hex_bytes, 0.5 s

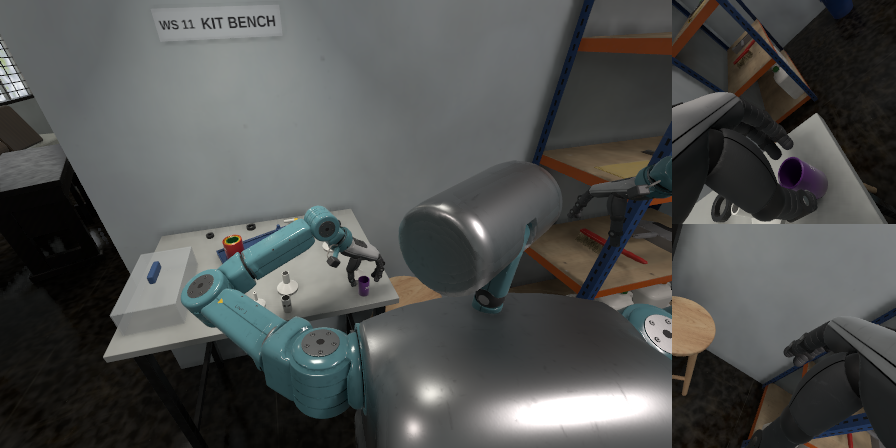R 570 393 573, 0 100 0, -7 0 100, 96, tips 15 -12 123, 21 106 124, 4 106 125. L 55 561 605, 0 100 0, -95 0 -32, 49, tips 16 -15 125, 22 -79 126, 4 -78 125. Base. Camera 616, -2 53 85, 100 4 0

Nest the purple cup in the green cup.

8008008008008008000008008008008008008008008008007F98018288008008009897FF7B47F37F484E7F3800841801800800800
